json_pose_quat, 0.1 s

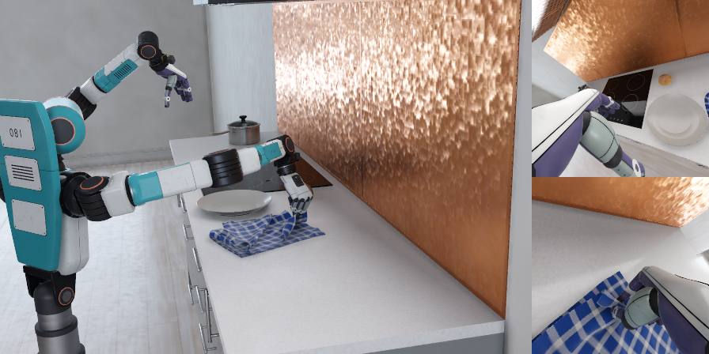R 585 -491 965, 4 27 -96, -14 -95 -28, 0, tips 16 42 122, 17 55 121, 7 33 71, -8 29 64, -17 31 56. L 560 -55 1315, 0 0 -100, -100 0 0, 93, tips 15 10 122, 21 -103 119, 4 -105 123, -13 -106 119, -28 -102 98. Camera -1073 -1524 1615, 79 55 -26, 56 -83 -5
{"right": {"position": [0.585, -0.491, 0.965], "rotation": [0.139, -0.988, 0.073, -0.009], "gripper": 0.000, "thumb": [0.016, 0.042, 0.122], "index": [0.017, 0.055, 0.121], "middle": [0.007, 0.033, 0.071], "ring": [-0.008, 0.029, 0.064], "little": [-0.017, 0.031, 0.056]}, "left": {"position": [0.560, -0.055, 1.315], "rotation": [0.000, -0.707, 0.707, 0.000], "gripper": 0.093, "thumb": [0.015, 0.010, 0.122], "index": [0.021, -0.103, 0.119], "middle": [0.004, -0.105, 0.123], "ring": [-0.013, -0.106, 0.119], "little": [-0.028, -0.102, 0.098]}}

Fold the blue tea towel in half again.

{"right": {"position": [0.588, -0.495, 0.961], "rotation": [0.139, -0.986, 0.087, -0.015], "thumb": [0.018, 0.064, 0.111], "index": [0.021, 0.037, 0.113], "middle": [0.007, 0.032, 0.070], "ring": [-0.008, 0.028, 0.064], "little": [-0.016, 0.031, 0.058]}, "left": {"position": [0.560, -0.054, 1.314], "rotation": [0.000, -0.708, 0.707, 0.000]}}
